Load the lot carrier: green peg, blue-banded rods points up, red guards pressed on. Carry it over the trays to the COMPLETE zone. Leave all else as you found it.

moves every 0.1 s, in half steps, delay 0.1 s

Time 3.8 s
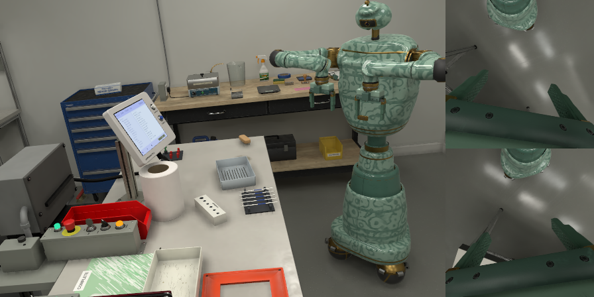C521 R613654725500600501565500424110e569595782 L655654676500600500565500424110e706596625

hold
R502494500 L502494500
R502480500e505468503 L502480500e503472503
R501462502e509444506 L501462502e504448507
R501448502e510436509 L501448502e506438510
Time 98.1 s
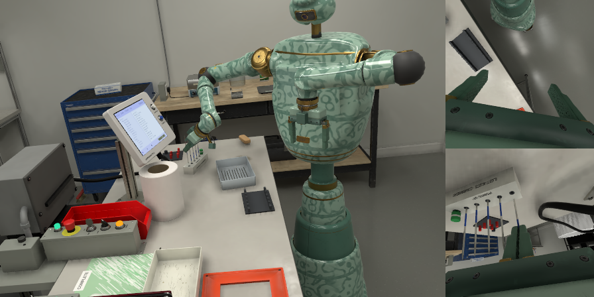C521 R443667666438571534453500412002e476595711 L561630553500600500574500432110e619564512

R503510503
R503510503
R501510502
R500512500
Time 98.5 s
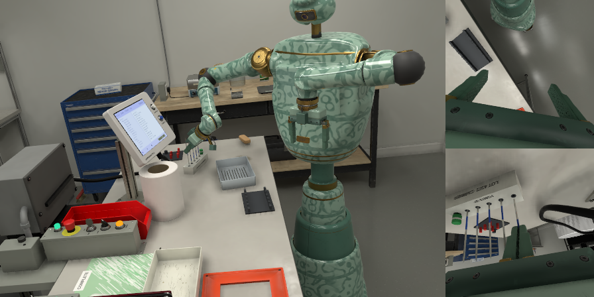C521 R444669666438571534453501412002e476596711 L561630553500600500574500432110e619564512

R500512500
R502510500
R502510500
R500512500
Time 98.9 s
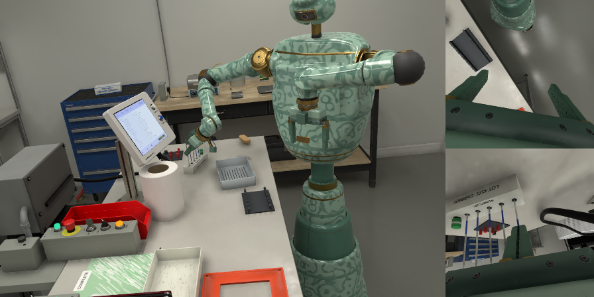C521 R444672666438571534453500412002e476597710 L561630553500600500574500432110e619564512

R500512500
R500510500
R502510500
R502510500
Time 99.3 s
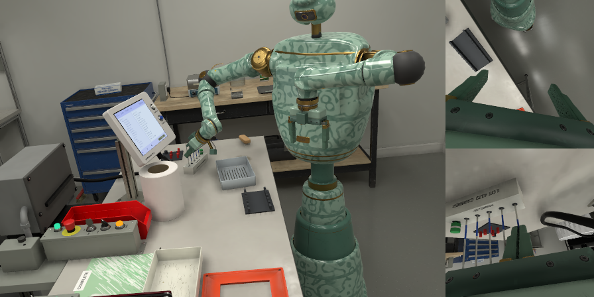C521 R443674666438571534453501412002e476599710 L561630553500600500574500432110e619564512

R500510500
R500512500
R500512500
R502510500
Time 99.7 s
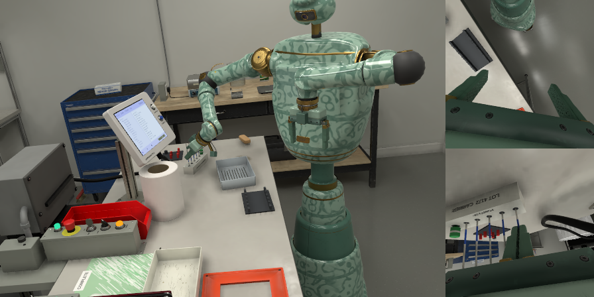C521 R444677666438571534453501412002e476600709 L561630553500600500574500432110e619564512

R502510500
R500508500
hold
hold
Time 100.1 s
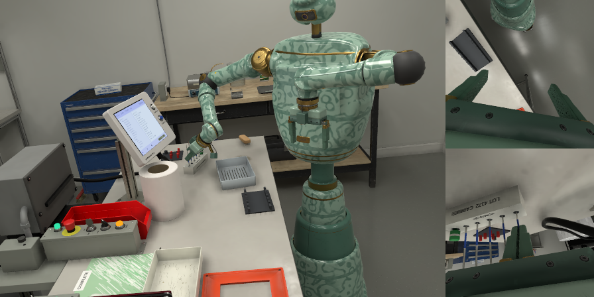C521 R444679666438570534453501412002e476601708 L561630553500600500574500432110e619564512

hold
R500500500
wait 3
R500500500500500500514
hold
hold
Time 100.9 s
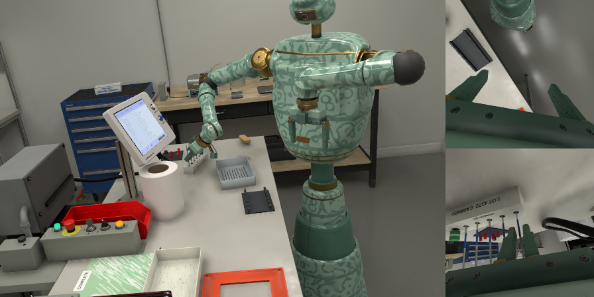C521 R444679666438571534453501412016e476601708 L561630553500600500574500432110e619564512

hold
R502498500
R514486493
R530472484e510514509
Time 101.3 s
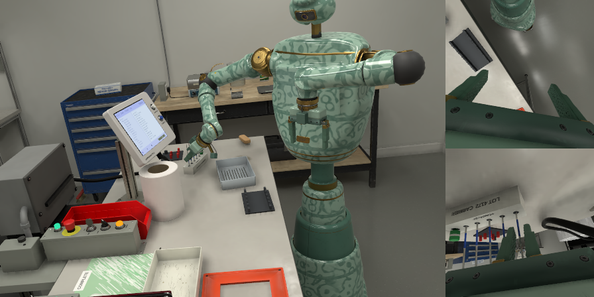C521 R445678666438571534453501412016e476601708 L561630553500600500574500432110e619564512

R530450486500496498500e517508524
R519424498499486494500e512466536
R505402505500478492508e503416542
R495394511500474490500
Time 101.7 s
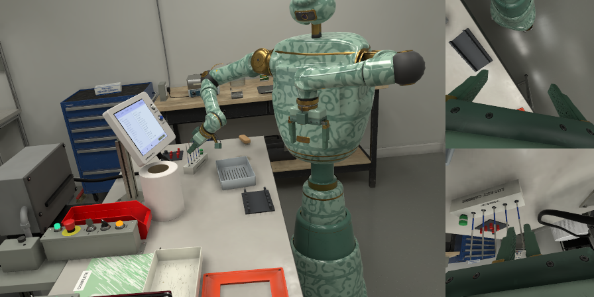C521 R449663664438573528461502408020e478594715 L561630553500600500574500432110e619564512

R490394518501472488500
R486394525501472488500
R481406539501470488500
R470428559501468486500
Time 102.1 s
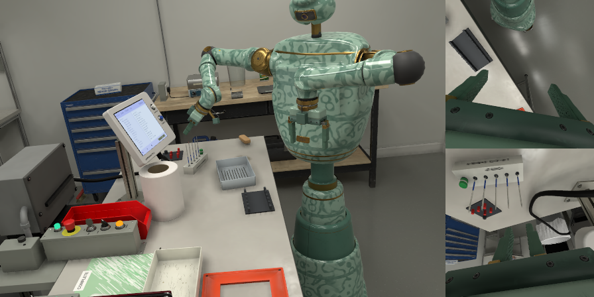C521 R446644668439577517478505402024e482573722 L561630553500600500574500432110e619564512

R460450575501466486500
R455474586499468487500
R451492593499470487500
R451502595501472488500
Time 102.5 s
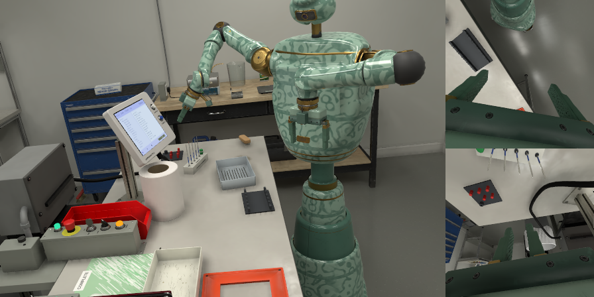C521 R437636686445584503505507400024e502545730 L561630553500600500574500432110e619564512

R457512588501472488500e516472493
R465528572500472490500e491486486
R470544559500472490500e469496476
R477566546500470490500e460526487
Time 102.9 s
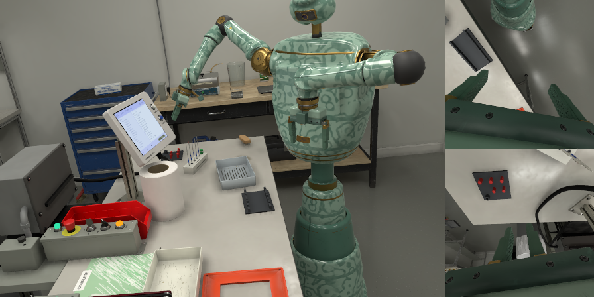C521 R429640701452587494523506403024e503541728 L561630553500600500574500432110e619564512

R481586537500470490500e468570515
R490602526501470488500
R494606517501470488500
R497608514500470490500
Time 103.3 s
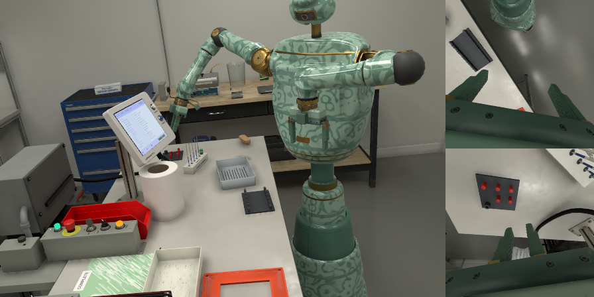C521 R426662709463591484545503411024e495560731 L561630553500600500574500432110e619564512

R497606512500470490500
R497592505502474490500
R500572500502480492500
R502544500501488496500
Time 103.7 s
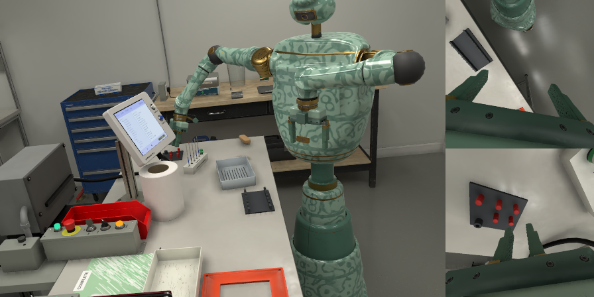C521 R425681711473594479561499420024e488576729 L561630553500600500574500432110e619564512

R502516500
hold
hold
hold
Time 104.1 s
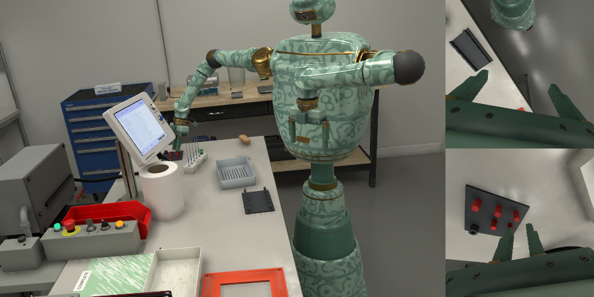C521 R425684711473594478562499422024e487578728 L561630553500600500574500432110e619564512

hold
R501516504
R503534507
R501542504
R501538502
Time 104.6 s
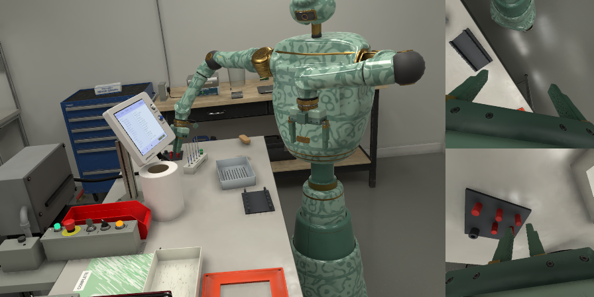C521 R425687712474594478562499422024e486580726 L561630553500600500574500432110e619564512

R500522500
hold
hold
R502500500500500500476
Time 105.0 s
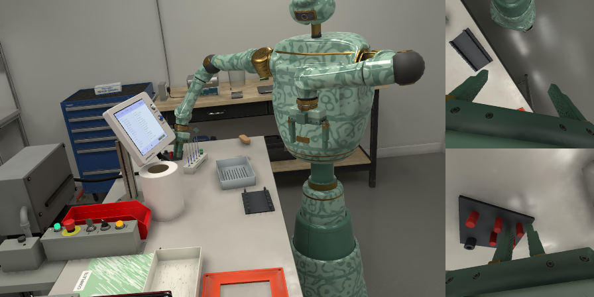C521 R425692712474594478562499422024e483583724 L561630553500600500574500432110e619564512

hold
hold
hold
hold
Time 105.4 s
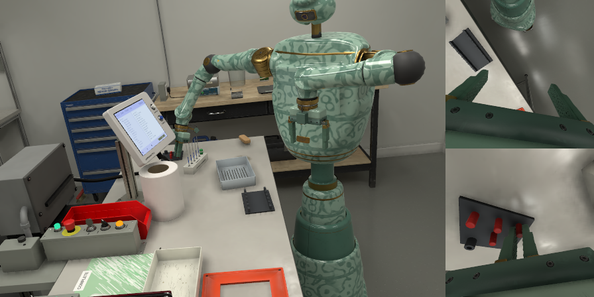C521 R425692712474594478562499422011e483583724 L561630553500600500574500432110e619564512

hold
R502474499
R505446497
R509422486
R515410473
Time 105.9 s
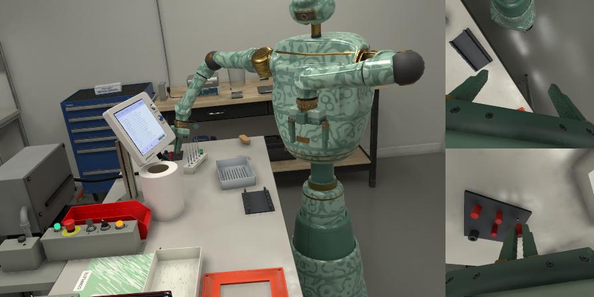C521 R426685712473594478562500422011e486580727 L561630553500600500574500432110e619564512

R514404464
R515404460
R518408457
R522416452500500498500
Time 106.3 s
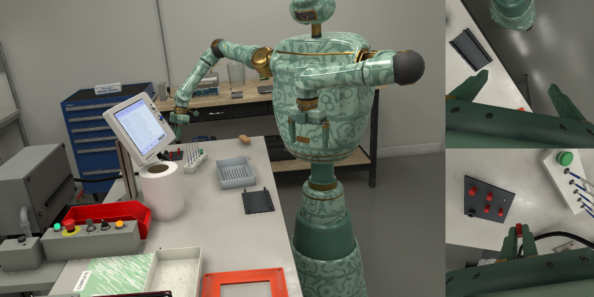C521 R429665704473594478562500422010e494567732 L561630553500600500574500432110e619564512

R527430437
R530446423500498500500
R535468412500498500500e498478491
R538486406e486494489
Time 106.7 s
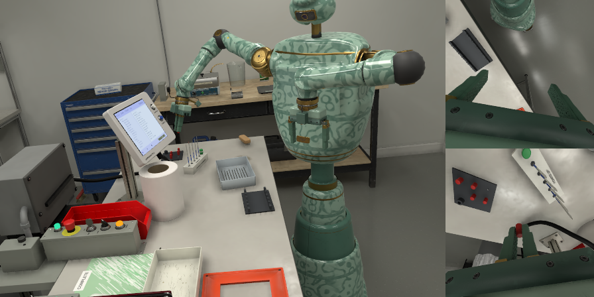C521 R434651690473594479563501422010e498556732 L561630553500600500574500432110e619564512

R538498406e478508487
R537506410e473520485
R530514425500500500500
R521520445
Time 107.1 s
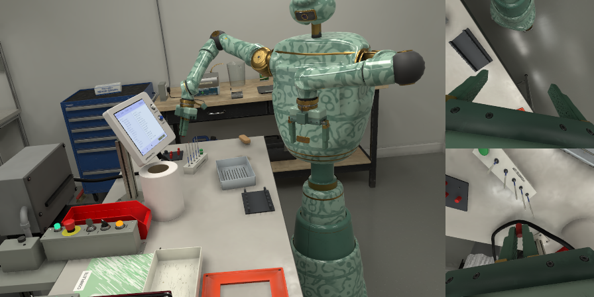C521 R442652671473594479563500422010e494557730 L561630553500600500574500432110e619564512

R511514472
hold
hold
hold
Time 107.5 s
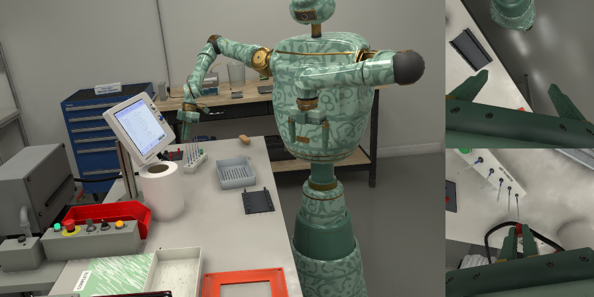C521 R444654665473594479563500422010e490562728 L561630553500600500574500432110e619564512

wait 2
R500502500
R500506498
R499510496
R497510495
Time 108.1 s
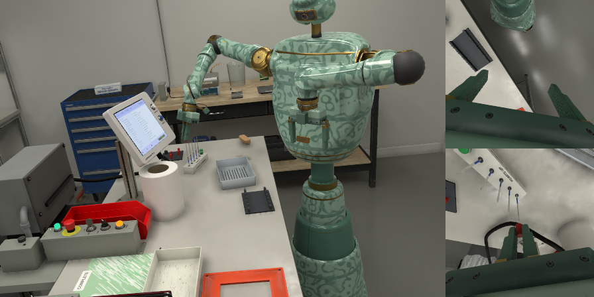C521 R444655665473594479563500422010e490562728 L561630553500600500574500432110e619564512

R499510498
R500510498
R500512500
R500512500
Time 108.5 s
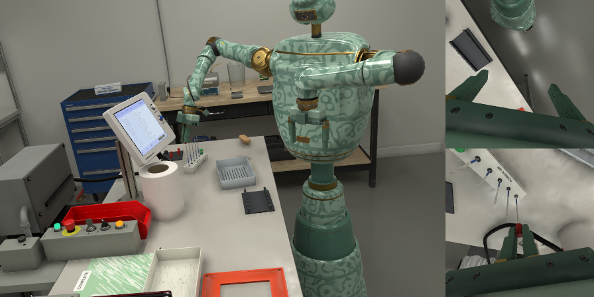C521 R444657664473594479563500422011e488564727 L561630553500600500574500432110e619564512

R500510500
R500510500
R502510500
R502510500
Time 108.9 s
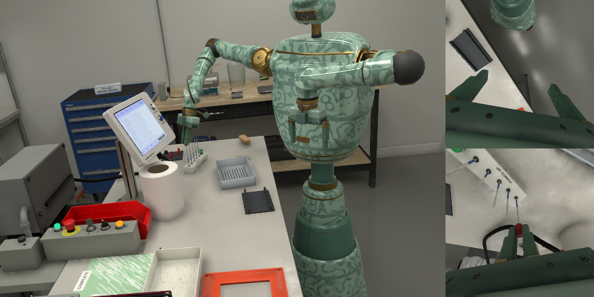C521 R444660664473594479563500422011e488565727 L561630553500600500574500432110e619564512

R500510500
R500512500
R502514500
R501518502
